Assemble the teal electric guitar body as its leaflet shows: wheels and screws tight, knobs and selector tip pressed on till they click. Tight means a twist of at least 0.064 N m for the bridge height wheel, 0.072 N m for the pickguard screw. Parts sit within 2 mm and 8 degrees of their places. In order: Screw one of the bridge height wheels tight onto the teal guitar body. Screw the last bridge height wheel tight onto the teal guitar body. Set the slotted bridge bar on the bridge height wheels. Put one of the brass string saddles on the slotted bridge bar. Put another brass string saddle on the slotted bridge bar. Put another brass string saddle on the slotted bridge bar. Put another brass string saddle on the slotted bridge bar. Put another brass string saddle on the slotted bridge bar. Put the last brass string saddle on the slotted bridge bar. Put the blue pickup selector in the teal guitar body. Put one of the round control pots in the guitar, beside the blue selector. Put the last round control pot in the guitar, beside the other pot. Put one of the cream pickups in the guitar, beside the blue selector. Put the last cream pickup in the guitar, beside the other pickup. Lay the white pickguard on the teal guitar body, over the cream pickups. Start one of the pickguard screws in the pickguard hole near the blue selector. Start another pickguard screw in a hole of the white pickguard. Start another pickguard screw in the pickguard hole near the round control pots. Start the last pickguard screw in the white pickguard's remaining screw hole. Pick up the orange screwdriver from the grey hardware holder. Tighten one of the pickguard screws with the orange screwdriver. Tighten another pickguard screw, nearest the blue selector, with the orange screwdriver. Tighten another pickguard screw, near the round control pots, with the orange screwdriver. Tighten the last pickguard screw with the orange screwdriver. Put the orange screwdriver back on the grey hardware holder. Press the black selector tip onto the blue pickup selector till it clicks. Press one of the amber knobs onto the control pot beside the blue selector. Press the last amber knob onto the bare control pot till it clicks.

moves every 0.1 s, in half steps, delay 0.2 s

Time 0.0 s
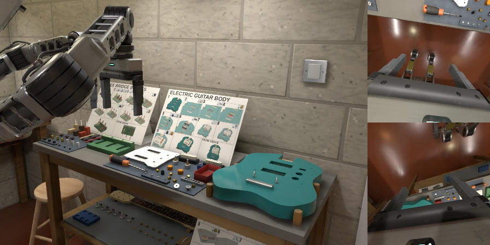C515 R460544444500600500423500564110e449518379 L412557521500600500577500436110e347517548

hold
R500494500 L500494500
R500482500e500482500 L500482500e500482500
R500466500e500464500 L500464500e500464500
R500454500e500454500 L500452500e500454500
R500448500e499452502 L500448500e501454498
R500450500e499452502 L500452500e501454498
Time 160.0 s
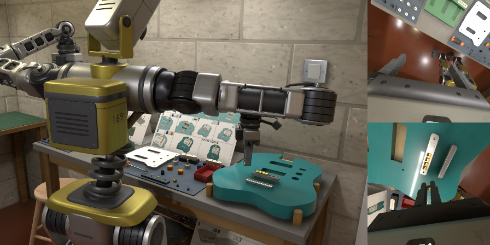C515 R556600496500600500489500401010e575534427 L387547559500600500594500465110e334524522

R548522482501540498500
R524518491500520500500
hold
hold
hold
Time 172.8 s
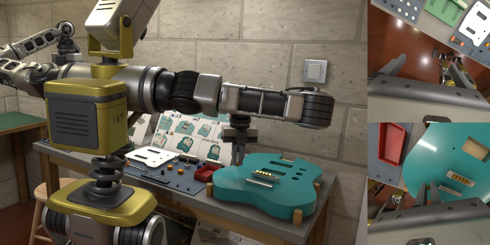C515 R546600497500600500600500496010e575538432 L387547559500600500594500465110e334524522

R542500490500588500500
R541500488500588500500
R541498488500586500500
R540498490498586499500
R540500490498588499500
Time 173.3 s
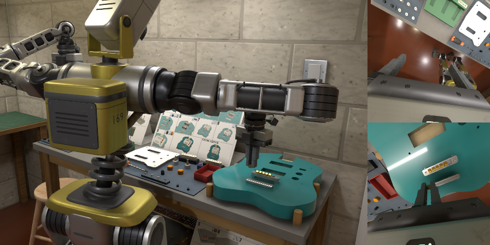C515 R558600494500600500564500423010e574532425 L387547559500600500594500465110e334524522

R541500488500588500500
R541500488500588500500
R540500490500586500500
R539502491501584498500
R530512492500568500500
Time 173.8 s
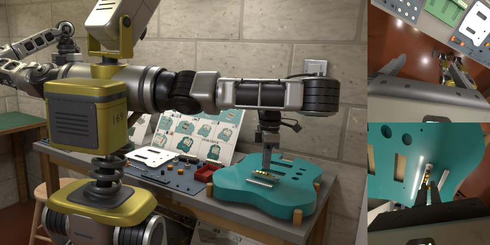C515 R569600491500600500486500401010e573528421 L387547559500600500594500465110e334524522

R521524492500546500500
R512518497500524500500
hold
hold
hold
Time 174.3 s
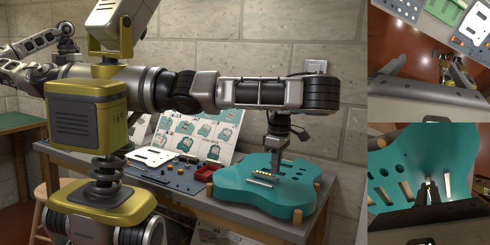C515 R575603489500600500443500418010e572527420 L387547559500600500594500465110e334524522

hold
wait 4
R500508500511502505500
R500512500521502507500
R501510498519502506500
R500508500514500504500
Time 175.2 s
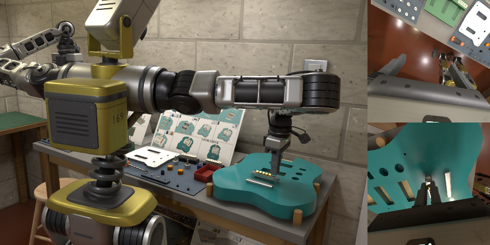C515 R575604489498600506442503418010e572526419 L387547559500600500594500465110e334524522

R502508501
R500506500
R500502496
R500502496498500499500
R501504498485500495500
